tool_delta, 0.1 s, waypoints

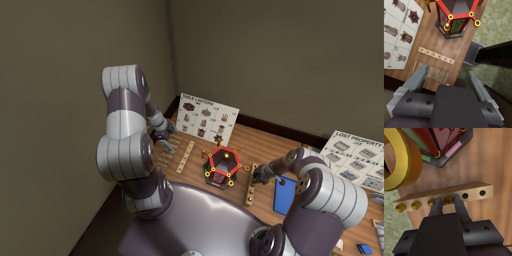R 373 920 287, -16 99 7, 38 0 92, 32. L -98 682 408, 35 93 -7, -19 0 -98, 94. Base. Camera 1814, 0 81 58, 100 0 0

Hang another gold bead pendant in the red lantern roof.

R500501499500500500468 L500500500 B499500500
